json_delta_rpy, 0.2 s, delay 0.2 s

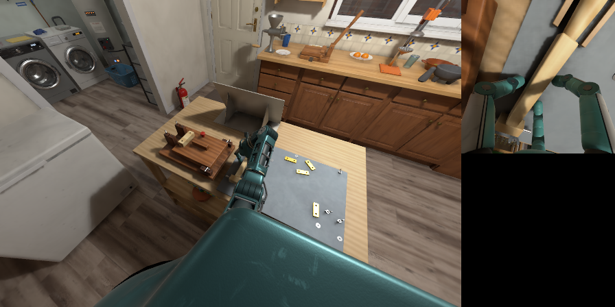R 197 -534 28, 0 0 -100, -100 1 0, 54, tips 0 -35 152, 30 18 152, -30 18 153. Base. Head -64 51. Camera 63 -69 695, 28 -56 -78, -90 -44 0

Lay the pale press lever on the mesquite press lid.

{"arm": {"grip": 0.29, "thumb": {"thumb_x": 0.0, "thumb_y": 2.5, "thumb_z": 0.0}, "index": {"index_x": -2.0, "index_y": -1.1, "index_z": 0.0}, "middle": {"middle_x": 2.6, "middle_y": -1.4, "middle_z": 0.0}}}
